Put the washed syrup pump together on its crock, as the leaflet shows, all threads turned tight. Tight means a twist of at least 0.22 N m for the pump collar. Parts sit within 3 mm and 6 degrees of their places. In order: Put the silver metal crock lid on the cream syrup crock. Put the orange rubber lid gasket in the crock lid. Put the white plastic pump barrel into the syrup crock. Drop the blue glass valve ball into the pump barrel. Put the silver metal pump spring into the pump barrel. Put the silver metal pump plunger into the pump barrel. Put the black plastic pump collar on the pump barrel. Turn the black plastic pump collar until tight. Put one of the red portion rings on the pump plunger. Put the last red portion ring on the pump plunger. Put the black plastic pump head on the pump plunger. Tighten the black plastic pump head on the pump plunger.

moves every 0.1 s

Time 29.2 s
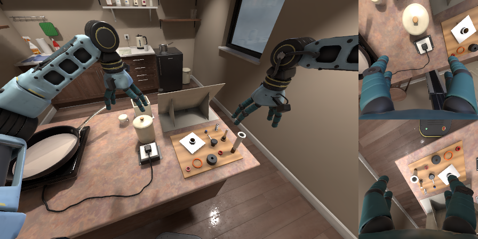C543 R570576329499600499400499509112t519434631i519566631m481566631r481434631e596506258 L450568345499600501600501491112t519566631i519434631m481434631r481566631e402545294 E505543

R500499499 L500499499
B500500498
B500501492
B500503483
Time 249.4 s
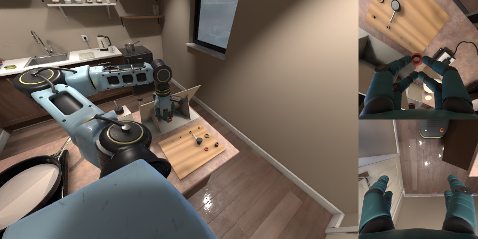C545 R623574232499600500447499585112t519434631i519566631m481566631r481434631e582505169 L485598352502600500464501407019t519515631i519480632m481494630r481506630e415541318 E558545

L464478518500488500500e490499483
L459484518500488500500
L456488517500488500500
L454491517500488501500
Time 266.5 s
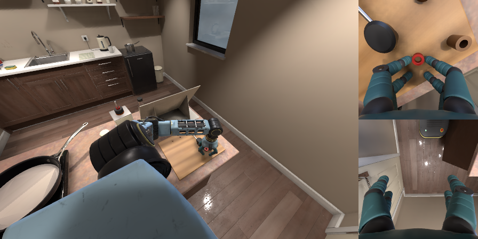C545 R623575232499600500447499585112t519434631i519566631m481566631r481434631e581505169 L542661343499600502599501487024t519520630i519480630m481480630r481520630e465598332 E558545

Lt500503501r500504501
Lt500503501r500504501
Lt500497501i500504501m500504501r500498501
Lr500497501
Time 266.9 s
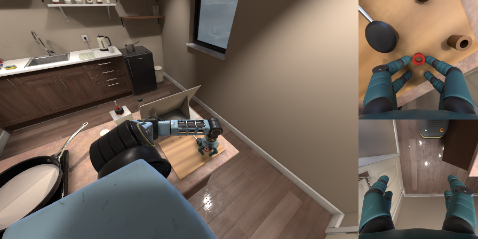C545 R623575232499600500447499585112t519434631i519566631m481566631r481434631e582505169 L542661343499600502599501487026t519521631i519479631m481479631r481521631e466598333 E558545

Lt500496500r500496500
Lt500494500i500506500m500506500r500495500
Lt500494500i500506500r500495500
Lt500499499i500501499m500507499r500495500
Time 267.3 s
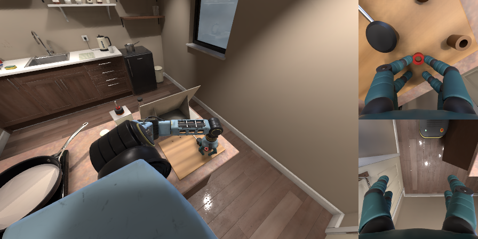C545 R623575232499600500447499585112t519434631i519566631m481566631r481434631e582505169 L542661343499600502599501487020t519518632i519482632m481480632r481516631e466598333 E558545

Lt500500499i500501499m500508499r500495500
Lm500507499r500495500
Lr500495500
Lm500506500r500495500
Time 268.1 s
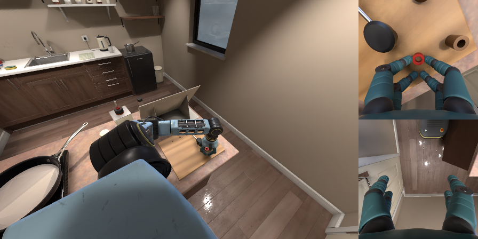C545 R623575232499600500447499585112t519434631i519566631m481566631r481434631e581505169 L542661343500600501599500487021t519519631i519481631m481493631r481511632e465598333 E558545

L497495500t500495499i500508498m500506497r500491496
L498492500t500495498i500509497
L499492499t500495498m500506497
Lr500494497
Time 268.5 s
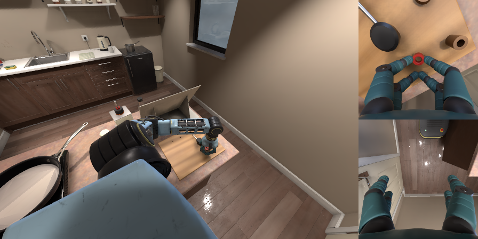C545 R623575232499600500447499585112t519434631i519566631m481566631r481434631e581505169 L542659343499600502599501487019t519518630i519483631m481495630r481507631e465597333 E558545

Lt500495499
hold
hold
hold
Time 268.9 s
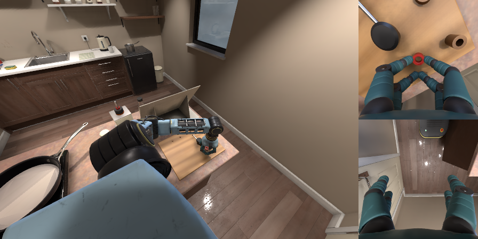C545 R623575232499600500447499585112t519434631i519566631m481566631r481434631e581505169 L542658343499600502599501487019t519518631i519483631m481495630r481507630e465597333 E558545

L499491500500501500500
L499482500500503499500
L496468501500506499500
L492459503500509499500
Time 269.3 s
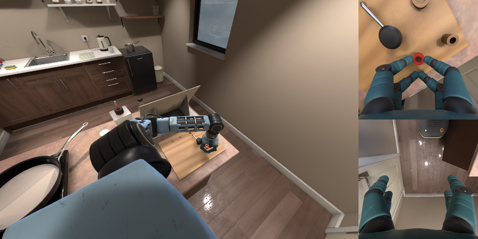C545 R623575232499600500447499585112t519434631i519566631m481566631r481434631e581505169 L542654343500600502599500484019t519518631i519483631m481495630r481507630e464596334 E558545

L484454506500514500500
L476455510500518500500
L470456512500521501500e474465515
L466458513499522501500
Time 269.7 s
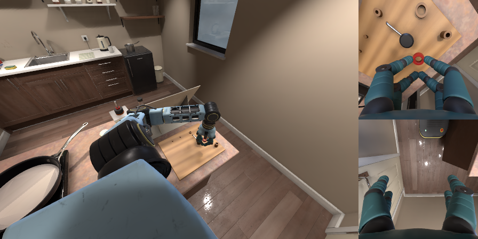C545 R623575232499600500447499585112t519434631i519566631m481566631r481434631e581505169 L535638347501600502594500465019t519518631i519483631m481495630r481507630e458588338 E558545

L465458515499523501500
L465458515499523501500
L465457515499523501500
L465457514500523501500
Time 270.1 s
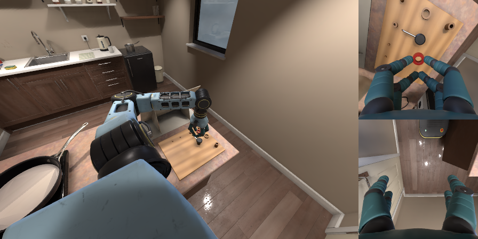C545 R623575232499600500447499585112t519434631i519566631m481566631r481434631e582505169 L524625352501600502582500443019t519518631i519483631m481495630r481507630e448573342 E558545

L465459512500522501500e476393500
Re501501501 L465462509500520500500e483381490
L460464506499516500500
L454466504499512500500
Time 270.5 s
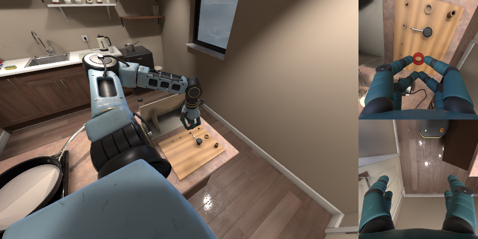C545 R623576232499600500447499585112t519434631i519566631m481566631r481434631e582505169 L514614354501600502567501426019t519518631i519483631m481495630r481507630e441539340 E558545

L450466503499510500500
L450469502499508500500
L461477501499506500500
hold
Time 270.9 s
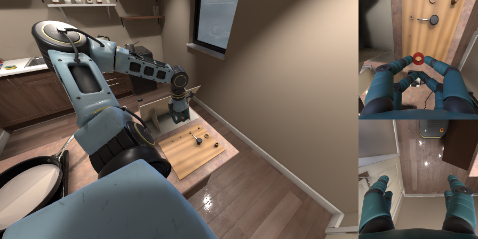C545 R623575232499600500447499585112t519434631i519566631m481566631r481434631e582506169 L500605356501600501560500420019t519518631i519483631m481495630r481507630e433521328 E558545

hold
hold
hold
hold
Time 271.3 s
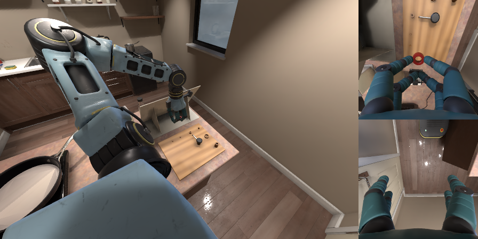C545 R623575232499600500447499585112t519434631i519566631m481566631r481434631e582506169 L499604356501600501560500420019t519518631i519483631m481495630r481507630e432520326 E558545

hold
hold
hold
L499499498
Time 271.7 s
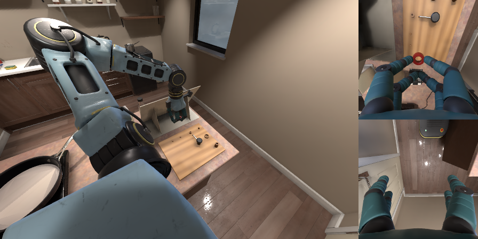C545 R623575232499600500447499585112t519434631i519566631m481566631r481434631e582506169 L499604356501600501560500420019t519518631i519483631m481495630r481507630e432520326 E558545

hold
hold
hold
hold
L484490499500503500500
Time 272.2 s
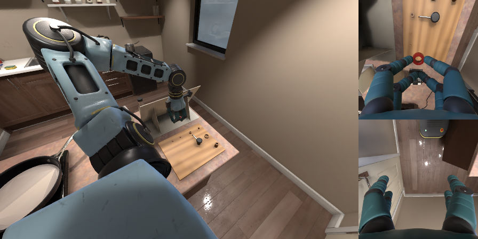C545 R623575232499600500447499585112t519434631i519566631m481566631r481434631e582506169 L498604355501600501560500420019t519518631i519483631m481495630r481507630e432520326 E558545

L469481500500506500500
L456475500500508500500
L450474501500508500500
L448478506500506500500e474501463
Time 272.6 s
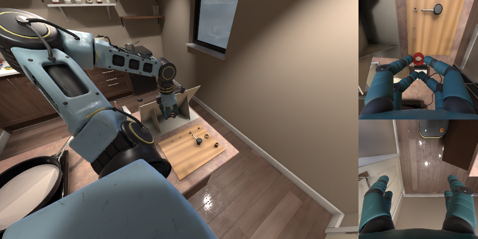C545 R623575232499600500447499585112t519434631i519566631m481566631r481434631e582506169 L489599356501600501555500416019t519518631i519483631m481495630r481507630e426516315 E558545

L447482512500504500500e473514471
L447487516500503500500e474520477
L447489518
L447490520500502501500e482519484
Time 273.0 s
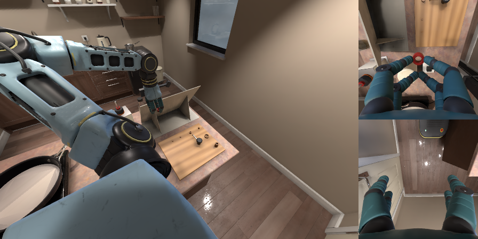C545 R623575232499600500447499585112t519434631i519566631m481566631r481434631e582506169 L471593361502600501550500414019t519518631i519483631m481495630r481507630e417520306 E558545

L447490520e485518487
L447490520
L447490520500501501500
L447491520
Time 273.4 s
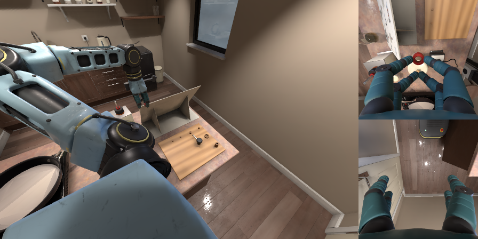C545 R623575232499600500447499585112t519434631i519566631m481566631r481434631e582506169 L457590367502600501549500413019t519518631i519483631m481495630r481507630e413525302 E558545

L447494521500501501500
L447498522
L448502522
L448506523
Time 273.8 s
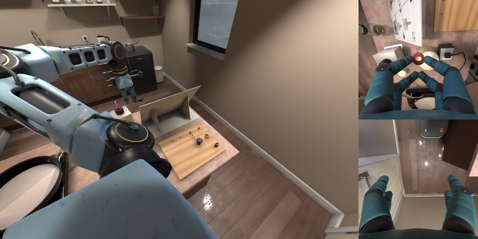C545 R623575232499600500447499585112t519434631i519566631m481566631r481434631e582506169 L441589374502600500548499413019t519518631i519483631m481495630r481507630e413526303 E558545

L449507524
L449508524
L448508525
L448509526
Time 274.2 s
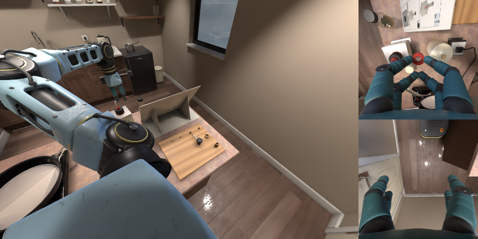C545 R623575232499600500447499585112t519434631i519566631m481566631r481434631e582506169 L425591382503600500548499413019t519518631i519483631m481495630r481507630e413530308 E558545

L448510526
L451513526
L454515524
L463519520
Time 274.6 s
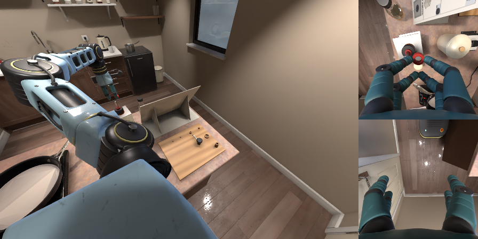C545 R623575232499600500447499585112t519434631i519566631m481566631r481434631e582506169 L408596392503600500548499413019t519518631i519483631m481495630r481507630e416536317 E558545

L472521515
L483521509
L491518504
L497512501
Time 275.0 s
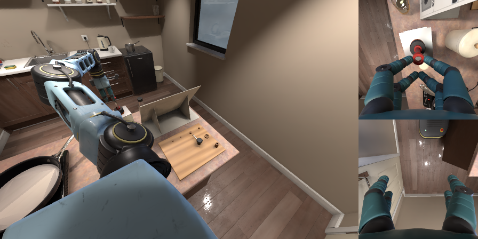C545 R624575232499600500447499585112t519434631i519566631m481566631r481434631e582506169 L401602396502600500548499413019t519518631i519483631m481495630r481507630e420541323 E558545

hold
hold
hold
hold
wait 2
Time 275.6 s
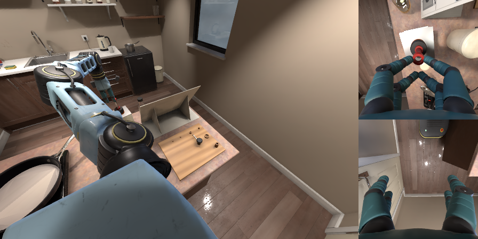C545 R623575232499600500447499585112t519434631i519566631m481566631r481434631e582506169 L401604397501600501548500413019t519518631i519483631m481495630r481507630e420542323 E558545

hold
L500499498
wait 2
L500500498
L501501498
L501502498
L501504498
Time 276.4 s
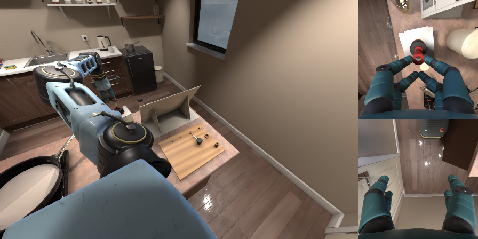C545 R623575232499600500447499585112t519434631i519566631m481566631r481434631e582506169 L401605397501600501548500413019t519518631i519483631m481495630r481507630e419542323 E558545

L501505498
L500506498
L500506498
L500507498
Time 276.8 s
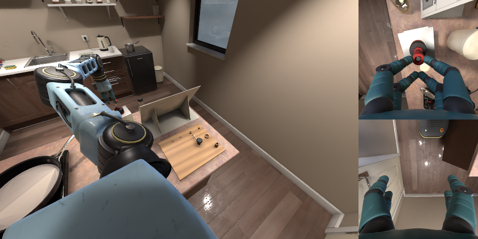C545 R623575232499600500447499585112t519434631i519566631m481566631r481434631e582506169 L401607397501600501548500413019t519518631i519483631m481495630r481507630e419542323 E558545

L500507498
L499507498
L499507498
L499506498
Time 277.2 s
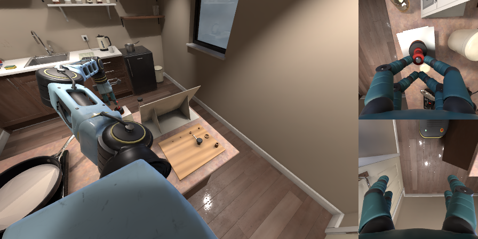C545 R623575232499600500447499585112t519434631i519566631m481566631r481434631e582506169 L401609397501600501548500413019t519518631i519483631m481495630r481507630e419543323 E558545

L500506498
L500506498
L500506498
L500507498
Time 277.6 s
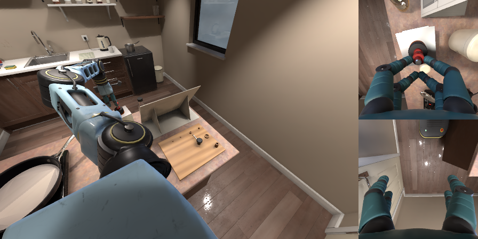C545 R623575232499600500447499585112t519434631i519566631m481566631r481434631e582506169 L401612396501600501548500413019t519518631i519483631m481495630r481507630e419544323 E558545

L500507498
L500507498
L500507498
L500506498
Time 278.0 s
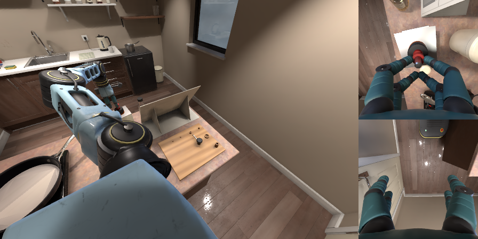C545 R623575232499600500447499585112t519434631i519566631m481566631r481434631e582506169 L401614396501600501548500413019t519518631i519483631m481495630r481507630e419545323 E558545

L500506498
L500506498
L500507498
L500506498
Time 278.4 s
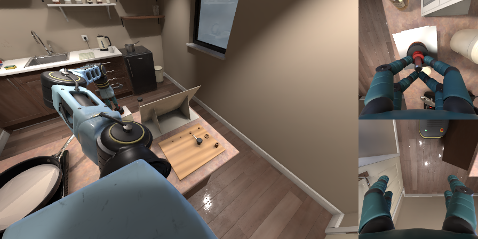C545 R623575232499600500447499585112t519434631i519566631m481566631r481434631e582506169 L401617396501600501548500413019t519518631i519483631m481495630r481507630e419545324 E558545

hold
L499502499
L499502499
L499502499
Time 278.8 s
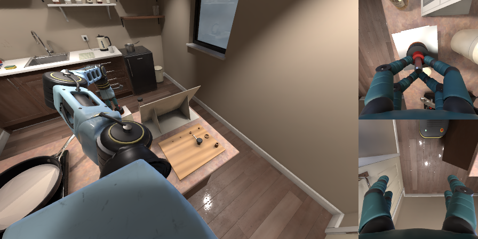C545 R623575232499600500447499585112t519434631i519566631m481566631r481434631e582506169 L401618396501600501548500413018t519518631i519483631m481495630r481507630e419546324 E558545

L500503499
L500499499
hold
hold
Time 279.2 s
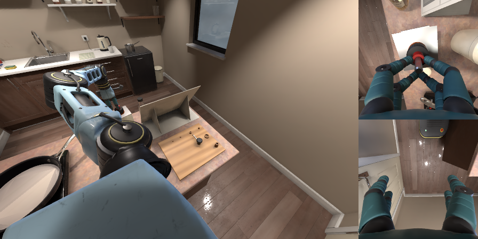C545 R623575232499600500447499585112t519434631i519566631m481566631r481434631e582506169 L401618397502600501548500413018t519518631i519483631m481495630r481507630e420546324 E558545

hold
L499499498
hold
Lt500497499i500504499m500503499r500497499
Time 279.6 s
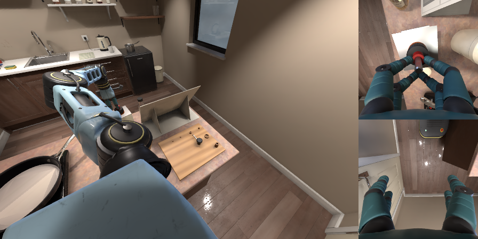C545 R623575232499600500447499585112t519434631i519566631m481566631r481434631e582506169 L401617396501600501548500413018t519518631i519483631m481495630r481507630e419546324 E558545

Lt500499500i500501500m500501500r500499500
Lt500502500i500498500m500498500r500502500
Lt500504500i500496500m500496500r500504500
Lt500510500i500491500m500486500r500514500
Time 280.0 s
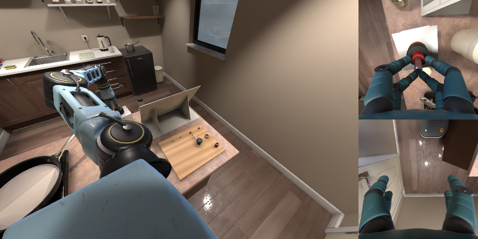C545 R623575232499600500447499585112t519434631i519566631m481566631r481434631e582506169 L401618396501600501548500413024t519520631i519480631m481492630r481510631e419546324 E558545

Lt500510500i500490500m500483500r500516500
Lt500504500i500495500m500485500
Lt500499500i500499500m500491500
L500495498
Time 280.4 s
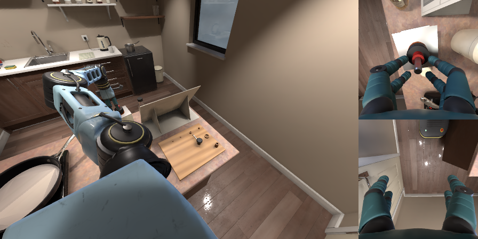C545 R623575232499600500447499585112t519434631i519566631m481566631r481434631e582506169 L401618396501600501548500413037t519527631i519473631m481477631r481524631e419546324 E558545

L500488498r500502500
L500477499m500499500
L501463498
L502461498
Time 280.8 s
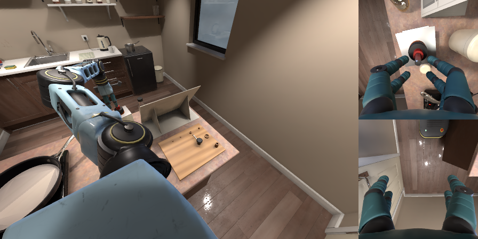C545 R623575232499600500447499585112t519434631i519566631m481566631r481434631e582506169 L401610396501600501549500413035t519525631i519474631m481475631r481525631e419544323 E558545

L502471498
hold
hold
hold
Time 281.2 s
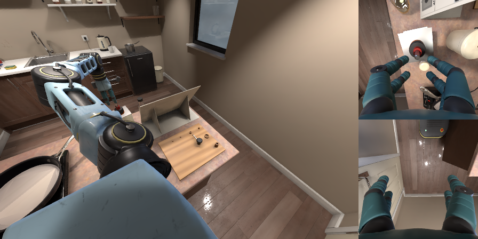C545 R623575232499600500447499585112t519434631i519566631m481566631r481434631e582506169 L401605396501600501549500413035t519525631i519474631m481475631r481525631e419542322 E558545

hold
hold
L508488494t500501500i500499500m500498500r500501500
L518479489501499500500t500503500i500497500m500496500r500503500
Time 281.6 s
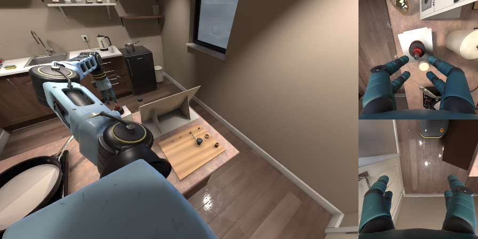C545 R624575232499600500447499585112t519434631i519566631m481566631r481434631e582506169 L403603396501600501548500413036t519526631i519474631m481474631r481526631e419541322 E558545

L530476483501498501500
L540479478501497501500t500504500i500496500m500496500r500504500
L545483474500496500500
L548485472
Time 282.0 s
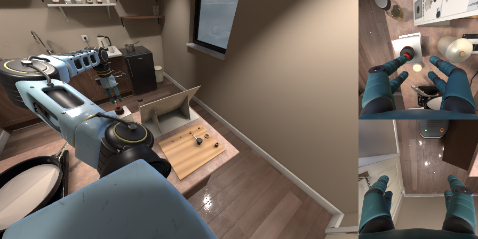C545 R624575232499600500447499585112t519434631i519566631m481566631r481434631e582506169 L413597391500600502551502414043t519529631i519471631m481471631r481529631e415535314 E558545

L548486471
L548486471
L548487470500499499500
L548487469
